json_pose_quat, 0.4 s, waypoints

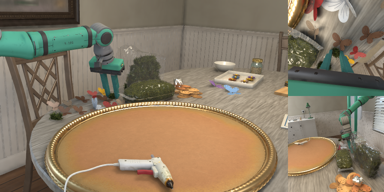R 571 -471 776, 38 12 -92, -29 96 0, 30. Camera -367 -1314 1143, 78 56 -28, 60 -80 4
{"arm": {"position": [0.571, -0.471, 0.776], "rotation": [0.199, -0.144, 0.969, 0.030], "gripper": 0.030}}

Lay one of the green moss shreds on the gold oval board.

{"arm": {"rotation": [0.198, -0.144, 0.969, 0.029], "gripper": 0.023}}
